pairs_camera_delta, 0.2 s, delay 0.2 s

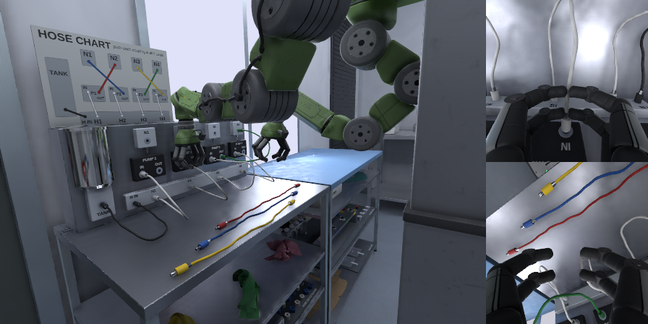R 101 -5 924, -11 95 31, -93 1 -37, 36, tips 18 -26 131, 18 26 131, -18 26 131, -18 -26 131. L -197 26 917, 6 98 17, -64 17 -75, 1, tips 19 9 130, 18 -8 130, -18 -10 130, -18 9 130. Base. Camera 1163, -5 -98 -18

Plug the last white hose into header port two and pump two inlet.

R: position x=+0 y=+0 z=+0 thumb thumb_x=+0 thumb_y=+1 thumb_z=+0 index index_x=+0 index_y=+0 index_z=+0 middle middle_x=+0 middle_y=+0 middle_z=+0 ring ring_x=+0 ring_y=+0 ring_z=+0 | L: position x=-10 y=-2 z=+7 rotation rx=+0.1 ry=-0.1 rz=+0.0 grip=-1 thumb thumb_x=+0 thumb_y=-12 thumb_z=-8 index index_x=+0 index_y=+18 index_z=-12 middle middle_x=+0 middle_y=+18 middle_z=-12 ring ring_x=+0 ring_y=-17 ring_z=-11
